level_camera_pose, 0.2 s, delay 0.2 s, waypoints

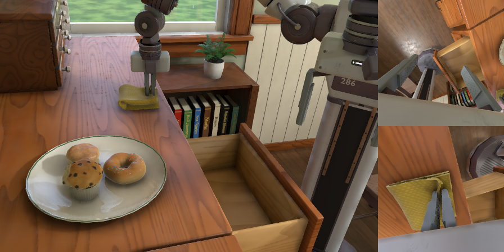R -92 460 947, 0 100 0, 99 0 16, 7. L 256 261 466, 0 100 0, -88 0 48, 104. Camera 1369, 3 51 86, 100 -6 0
R477615487500600500599500516007 L564565367500600500412500548104

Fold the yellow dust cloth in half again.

R477613487500600500599500516007
